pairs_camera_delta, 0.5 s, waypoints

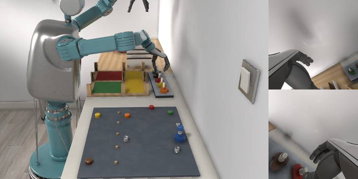R 156 -125 1626, 3 92 39, 100 0 -7, 37, tips 15 21 125, 21 73 125, 4 73 125. L 24 -500 1700, 0 91 41, -97 10 -23, 96, tips 15 12 123, 21 -106 124, 4 -106 125. Base. Camera 652, 0 -91 -41

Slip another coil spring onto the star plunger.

R: position x=-53 y=+53 z=-163 rotation rx=+0.3 ry=+1.3 rz=+0.3 thumb thumb_x=+0 thumb_y=+0 thumb_z=+0 index index_x=+0 index_y=+0 index_z=+0 middle middle_x=+0 middle_y=+0 middle_z=+0 | L: position x=+0 y=+0 z=+0 | base forward=+0 left=+0 turn_left=+0.0
